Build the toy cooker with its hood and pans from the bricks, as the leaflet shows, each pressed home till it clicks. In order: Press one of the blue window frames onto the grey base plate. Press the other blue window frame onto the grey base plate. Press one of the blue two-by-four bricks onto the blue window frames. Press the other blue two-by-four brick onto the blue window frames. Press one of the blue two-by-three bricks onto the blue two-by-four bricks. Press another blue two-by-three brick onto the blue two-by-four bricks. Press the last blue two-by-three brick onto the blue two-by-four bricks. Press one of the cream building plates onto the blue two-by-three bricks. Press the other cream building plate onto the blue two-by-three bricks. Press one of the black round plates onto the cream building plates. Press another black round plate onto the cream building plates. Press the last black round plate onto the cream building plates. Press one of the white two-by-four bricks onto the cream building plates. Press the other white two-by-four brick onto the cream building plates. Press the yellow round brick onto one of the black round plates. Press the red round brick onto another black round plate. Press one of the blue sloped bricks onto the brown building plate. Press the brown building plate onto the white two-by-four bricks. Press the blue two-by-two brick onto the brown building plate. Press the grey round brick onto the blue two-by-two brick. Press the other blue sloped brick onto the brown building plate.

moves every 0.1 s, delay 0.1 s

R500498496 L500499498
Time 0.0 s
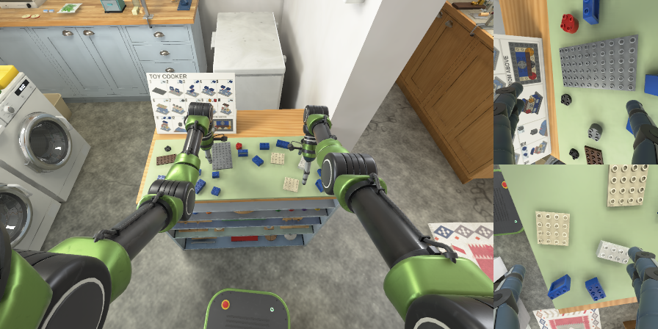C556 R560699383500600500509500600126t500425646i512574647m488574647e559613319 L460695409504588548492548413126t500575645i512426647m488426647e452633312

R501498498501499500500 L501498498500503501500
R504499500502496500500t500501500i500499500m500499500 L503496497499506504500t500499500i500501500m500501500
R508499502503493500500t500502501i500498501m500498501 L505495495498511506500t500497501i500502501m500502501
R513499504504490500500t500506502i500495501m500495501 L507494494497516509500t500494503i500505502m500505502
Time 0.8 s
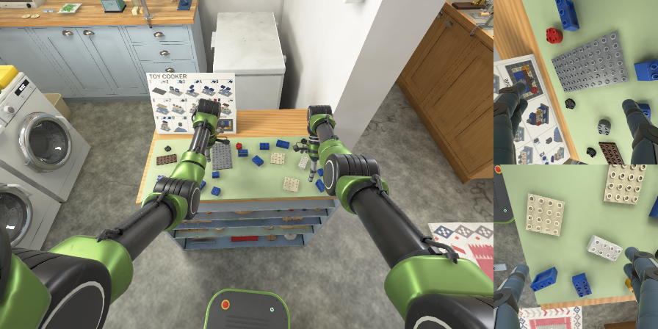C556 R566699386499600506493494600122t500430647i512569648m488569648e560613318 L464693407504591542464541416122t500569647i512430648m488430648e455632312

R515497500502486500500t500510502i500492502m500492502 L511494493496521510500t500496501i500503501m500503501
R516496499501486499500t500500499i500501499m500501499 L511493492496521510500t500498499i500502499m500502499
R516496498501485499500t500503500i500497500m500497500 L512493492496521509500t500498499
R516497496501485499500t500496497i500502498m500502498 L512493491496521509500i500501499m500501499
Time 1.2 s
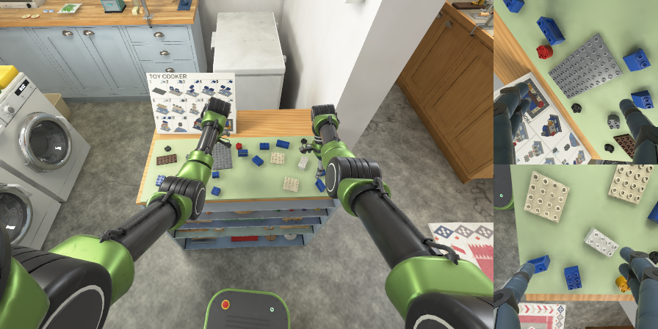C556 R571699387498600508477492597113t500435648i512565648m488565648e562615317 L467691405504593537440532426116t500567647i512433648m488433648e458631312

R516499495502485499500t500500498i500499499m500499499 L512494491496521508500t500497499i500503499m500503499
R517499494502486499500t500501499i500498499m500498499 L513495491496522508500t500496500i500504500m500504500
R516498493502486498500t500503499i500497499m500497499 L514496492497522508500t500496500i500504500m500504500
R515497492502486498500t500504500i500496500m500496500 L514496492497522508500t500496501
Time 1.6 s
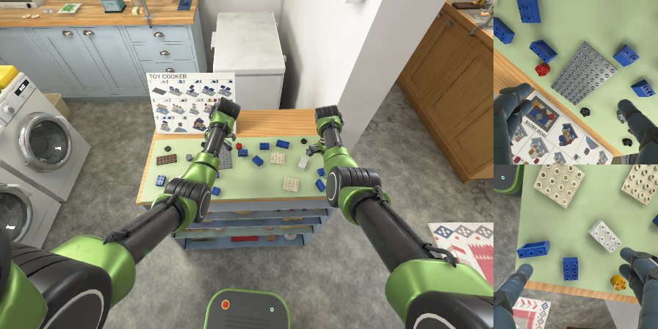C556 R577698386497599510458490590109t500436646i512563647m488563647e563621312 L472689403503595531419521445109t500563646i512437647m488437647e462632311

R514498490501485498500t500504500i500496500m500496500 L513496492497521507500t500489501i500508501m500508501
R514499489501485498500t500506501i500495501m500495501 L514496492497521507500t500497500i500503500m500503500
R515499487501486498500t500513501i500490501m500490501 L515496492497522507500t500498499i500504499m500504499
R515498485501486498500t500502500i500499500m500499500 L516496491497522507500t500500499i500500499m500500499
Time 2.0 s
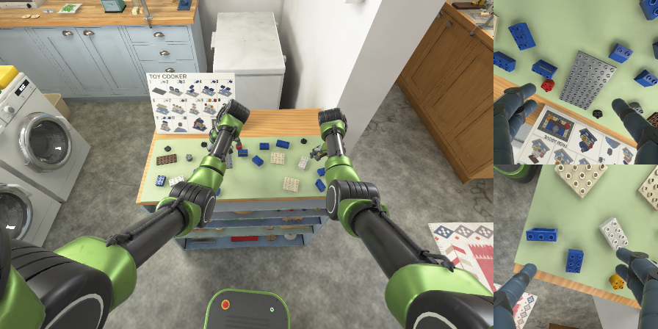C556 R582698384497599510445490583099t500442646i512558647m488558647e563626308 L476688401503596527408513464098t500557646i512442647m488442647e465633309

R515497482500486498500t500507500i500494500m500494500 L516496491497522506500t500491501i500506501m500506501
R514496480500486498500t500498499i500499499m500499499 L517497490497522506500t500497500i500503500m500503500
R513495477499486499500t500502500i500499500m500499500 L516498490497522505500t500493500i500507500m500507500
R512495475499485499500t500509500i500494500m500494500 L516498490497522505500t500501499i500502499m500502499
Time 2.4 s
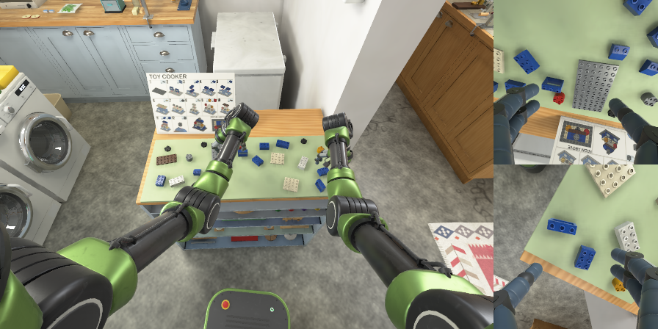C556 R587697378497599510432491573088t500447646i512553647m488553647e564634300 L482688398502597523401505489089t500552646i512446647m488446647e467635306

R512495475499485498500t500500499i500500499m500500499 L516499489497522505500t500499500i500501500m500501500
R513496475499485498500t500505500i500495500m500495500 L516500489497523505500i500501500m500501500
R513496476499486498500t500498500i500499500m500499500 L518500489497523505500t500498500i500502500m500502500
R513496475500486498500t500504500i500498500m500498500 L518500488497523505500t500493500i500506500m500506500
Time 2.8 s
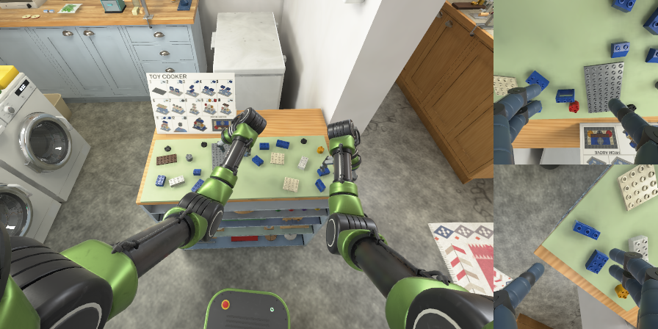C556 R591696371497600509420492560081t500451646i512550647m488550647e564641291 L488688395502598519401499515085t500551646i512449647m488449647e469637303

R512495474500486498500t500501500i500497500m500497500 L519500488497522504500t500499500i500501500m500501500
R510495472499486499500t500504500i500497500m500497500 L519500487497522503500t500492499i500507500m500507500
R509495471499485499500t500501500i500497500m500497500 L519500487497523503500t500499500i500504500m500504500
R509495471499485499500t500505500i500497500m500497500 L520500487497523503500t500495500i500504500m500504500
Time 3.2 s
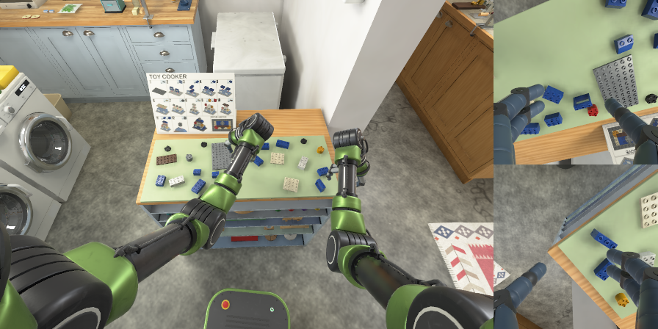C556 R595695362497600508411494546076t500454646i512547647m488547647e564646282 L494688391501599514408495540074t500545645i512454647m488454647e471639299

R510495470499485498500t500510499i500492500m500492500 L521498489498523503500t500490500i500508500m500508500
R511494469499486498500t500502500i500498500m500498500 L522497489498523503500t500498500i500502500m500502500
R512494468499486498500t500507499i500493499m500493499 L522497488498523503500t500494499i500506500m500506500
R513494468499486498500t500499500i500499500m500499500 L522498488497523502500t500501500i500502500m500502500
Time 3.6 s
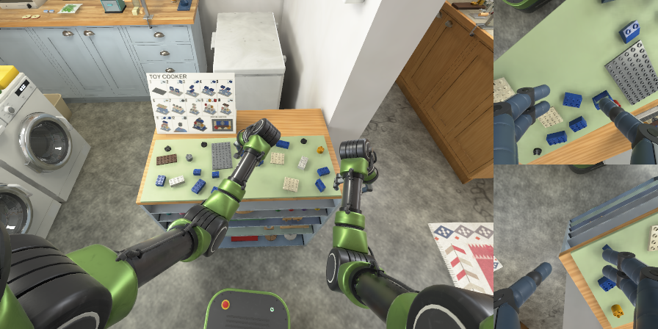C556 R599693351498600506404496528064t500460646i512541647m488541647e563652270 L503687387501599511425494566062t500539645i512460647m488460647e472641294

R513494468499486498500t500502500i500499500m500499500 L522498487497523502500
R512494468499486499500i500499500m500499500 L523498487497523502500t500500501i500501500m500501500
R511493468499486499500t500502500 L523499487498523502500t500497500i500502500m500502500
R510494468499485499500t500506500i500495500m500495500 L524500486498523501500t500493499i500504500m500504500
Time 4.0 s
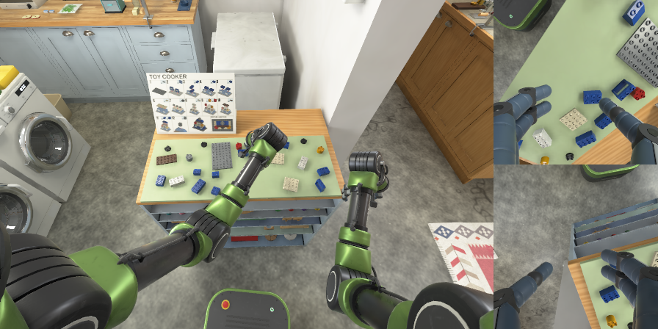C556 R603691342498600505401497514061t500462645i512540647m488540647e562654262 L510687383500600507443494582060t500539646i512461647m488461647e473642292

R510494468499485499500t500501500i500499500m500499500 L524499486498523501500t500498500i500501500m500501500
R510495468498485498500t500507499i500495500m500495500 L525499486498523501500t500494499i500505499m500505499
R511494468498486498500t500501500 L525499486498523501500t500499500i500504500m500504500
R510494468498486499500t500504500 L525500485498523501500t500497500i500503500m500503500
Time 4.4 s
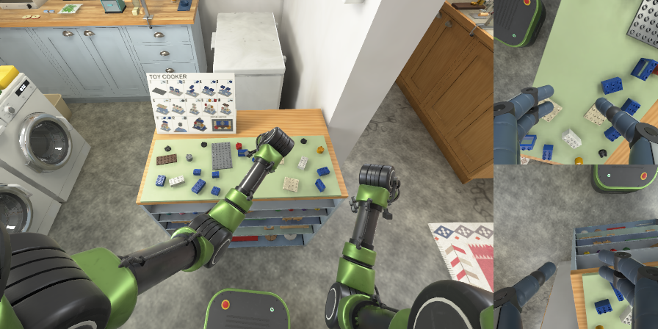C556 R607690331499600503400499496052t500467645i512536647m488536647e560656252 L518687379500600505467496594050t500533645i512465646m488465646e474643290

R510493468498486499500t500509498i500493499m500493499 L526500485497523500500t500493499i500505500m500505500
R510494468499486499500t500502500i500498500m500498500 L527499484497523500500t500498500i500501500m500501500
R510495472499487499500t500506499i500495499m500495499 L525499486498521500500t500494499i500505499m500505499
R508496476499489499500t500497501i500498500m500498500 L522499488498518500500t500499500i500501500m500501500
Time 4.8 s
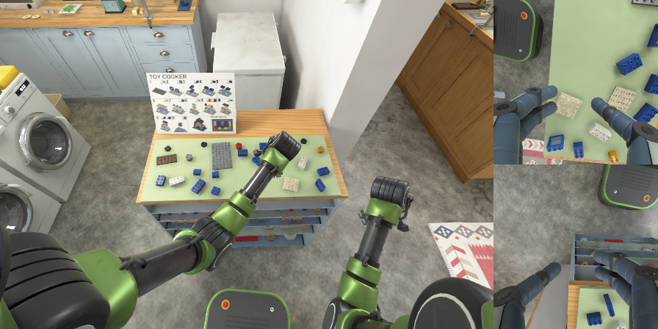C556 R611688321499600501402500480042t500472645i512531646m488531646e558657244 L528687374500600501493499600043t500529645i512469646m488469646e476644288

R505497483t500502500i500497500m500497500 L515500492499513500500t500495499i500504499m500504499
R502498491500496499500t500497501i500500501m500500501 Lt500503501i500501501m500501501
Lt500504501
Li500499501m500499501
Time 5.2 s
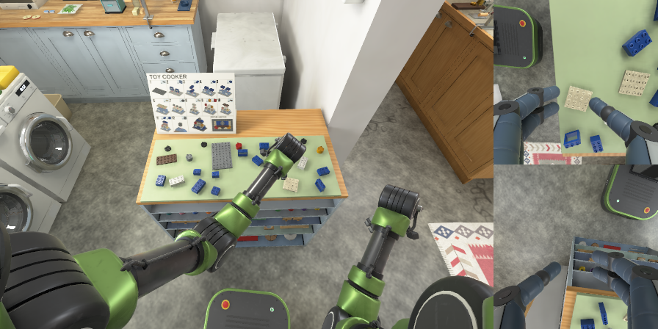C556 R613687316500600500404500472041t500471645i512529647m488529647e555657239 L533688372499600500508500600040t500528645i512471647m488471647e477643288

R499499499500500500500 L499499499
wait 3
R498499498 L498499498
L498498498
hold
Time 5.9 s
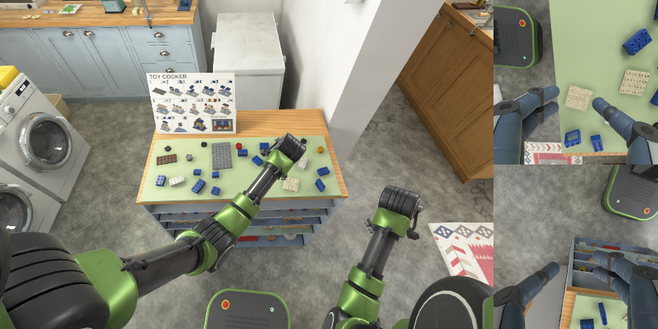C556 R613687316500600500404500472042t500470645i512529647m488529647e555657239 L533687372500600500508500600042t500530645i512471647m488471647e477643288

hold
hold
B501500500
B507503503
R499499499 B518509508
